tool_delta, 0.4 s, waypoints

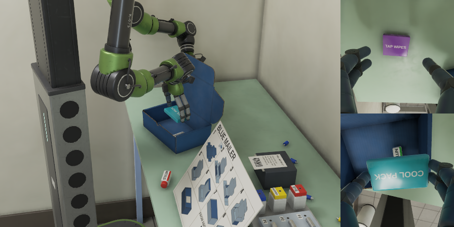R 25 905 1655, 11 99 9, 51 3 -86, 94, tips 0 -53 145, 12 57 147, -12 57 147. L 70 966 2020, -5 100 -4, 20 -3 -98, 86, tips 0 52 145, 12 -51 147, -12 -51 147. Base. Camera 1043, 0 48 87, 100 0 0

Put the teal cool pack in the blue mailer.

R484416545504502495485t500531497i500473500m500473500 L500500500500500500501t500501500i500499500m500499500 B500500500
